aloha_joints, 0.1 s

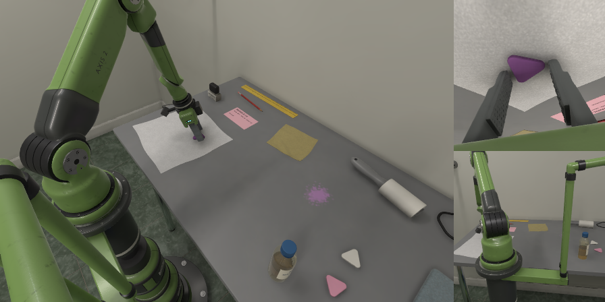R joints -29 48 113 -58 21 105, 387 152 9, 24 -14 -96, 50 87 0, 49. Camera 51 -417 588, 44 54 -71, 78 -63 0
[-0.514, 0.839, 1.965, -1.017, 0.361, 1.831, 0.47]

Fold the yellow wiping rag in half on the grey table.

[-0.501, 0.789, 1.967, -0.922, 0.390, 1.693, 0.47]
